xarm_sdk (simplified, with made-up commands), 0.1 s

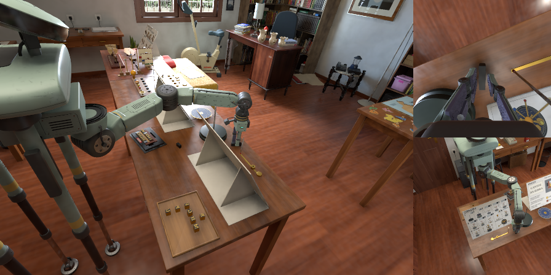R 888 28 33, 0 0 -100, -36 -93 0, 23. Base. Camera 307 -720 746, 37 71 -60, 90 -42 6
arm.set_servo_cartesian([887.6, 28.2, 32.6, 180.0, 0.0, -21.0])
arm.set_gripper_position(159)
base.move(0.0, 0.0, 0.0)

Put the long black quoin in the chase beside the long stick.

arm.set_gripper_position(68)
base.move(-0.3, -0.1, 0.0)
